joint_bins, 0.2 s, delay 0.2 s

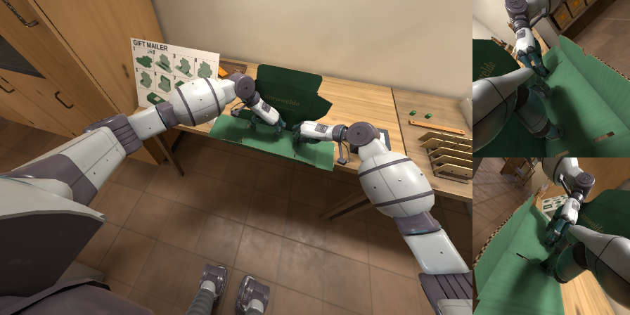R joints 47 36 -35 96 80 -51 -62, 708 -99 805, 31 25 -92, 17 94 31, 0, tips 19 46 152, 29 63 154, 6 66 155. L joints 68 35 -58 90 79 -61 -54, 713 53 803, 15 -2 -99, -2 100 -2, 84, tips 19 -5 153, 29 -108 155, 6 -111 154. Torso joints 488. Base. Head 18 59. Camera 169 20 1437, 49 16 -86, 31 -95 0

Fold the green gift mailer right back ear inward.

128 128 128 128 128 128 128 1 128 128 128 128 128 128 128 128 128 128 128 128 128 128 128 128 182 128 128 128 128 128 128 128 128 128 128 128 128 128 128 128
